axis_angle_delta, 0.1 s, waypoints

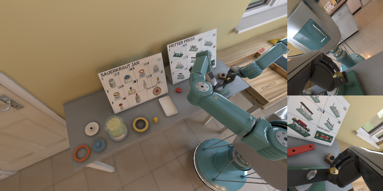R 450 -76 118, 1 0 -100, 75 -67 0, 19, tips 14 30 124, 22 60 125, 4 67 125. L 451 120 117, -1 0 -100, 97 23 -1, 17, tips 22 -30 123, 21 -62 125, 4 -61 125. Base. Camera 157 680 846, 50 -21 -84, -43 -90 -4

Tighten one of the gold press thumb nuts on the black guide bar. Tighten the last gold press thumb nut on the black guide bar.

right position: -0.3 -0.3 -0.1; rotation: -0.62 0.33 -0.71 0.6; gripper: 0.0; thumb: 1.0 2.2 -0.7; index: -0.2 -1.3 -0.5; middle: 0.0 -1.0 -0.3
left position: -0.1 -0.2 0.0; rotation: 0.02 -0.14 -0.99 1.1; gripper: 0.3; thumb: -0.7 -2.0 -0.7; index: -0.1 1.3 -0.5; middle: 0.1 0.7 -0.3
base: 0.0 0.0 0.0
